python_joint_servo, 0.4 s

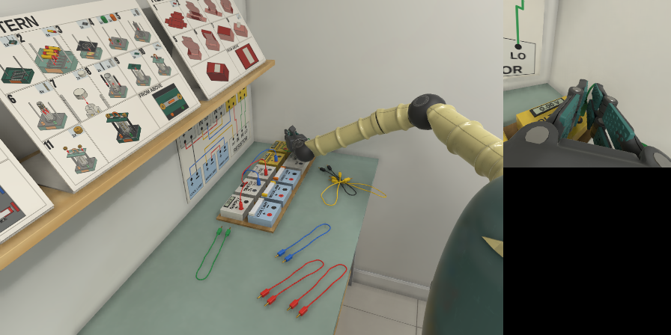R joints 97 34 49 68 8 55 123, 1112 -450 919, 88 -46 -12, -46 -89 0, 11. Torso joints 603. Base. Camera 14 616 1647, 69 -52 -51, -63 -77 -6
arm.servo_j([1.700, 0.595, 0.850, 1.183, 0.135, 0.956, 2.151])
arm.gripper.move(0.011)
torso.move(0.603)
base.move(0.000, 0.000, 0.000)

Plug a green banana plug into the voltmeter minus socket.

arm.servo_j([1.694, 0.593, 0.850, 1.179, 0.132, 0.956, 2.155])
arm.gripper.move(0.000)
